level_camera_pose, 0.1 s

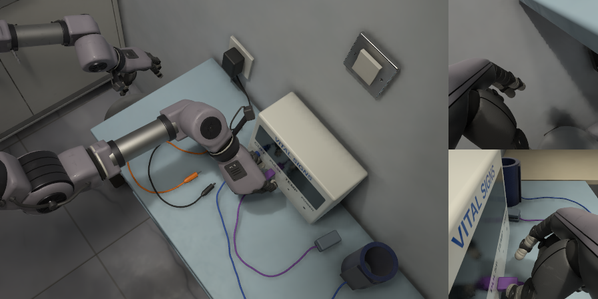R 177 950 369, 49 83 27, 38 7 -92, 18, tips 14 23 124, 22 69 125, 5 43 74, -11 40 66, -27 37 59. L -136 1122 703, 0 100 0, -79 0 -61, 96, tips 15 12 123, 26 -105 124, 5 -106 125, -16 -106 122, -40 -102 103. Camera 1855, 8 91 41, 100 -9 0
R544738342549583527538507408018t500500500i500500500m500500500r500500500l500500500 L466780426500600500421500439096t500500500i500500500m500500500r500500500l500500500

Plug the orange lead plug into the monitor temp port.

R544737342549583527538507408019m500500499
